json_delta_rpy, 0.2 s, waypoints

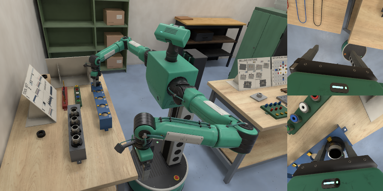R 466 -444 112, 0 -1 -100, -47 -89 1, 62. L 437 546 307, 0 0 -100, 0 -100 0, 110. Base. Camera 640 980 960, -33 -76 -56, -94 34 9

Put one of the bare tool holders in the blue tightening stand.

{"right": {"position": {"x": 0.0, "y": 2.7, "z": 2.9}, "rotation": {"roll": 0.5, "pitch": -0.1, "yaw": -3.5}, "grip": 0.47}, "left": {"position": {"x": -0.3, "y": 1.0, "z": -0.4}, "rotation": {"roll": -0.1, "pitch": -0.1, "yaw": 0.0}}, "base": {"forward": -0.1, "left": 0.2, "turn_left": 0.0}}
